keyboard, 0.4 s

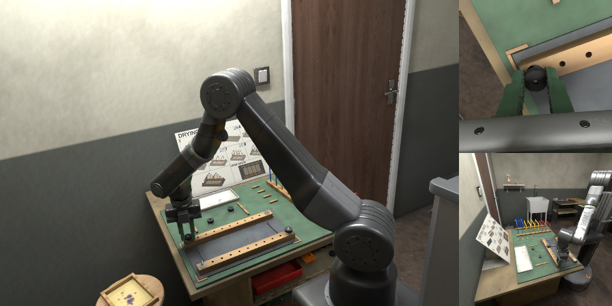R -204 633 882, 0 100 0, 99 0 14, 23. Base. Camera 690, -4 37 93, 99 10 0

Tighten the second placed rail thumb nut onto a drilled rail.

> e48 x23
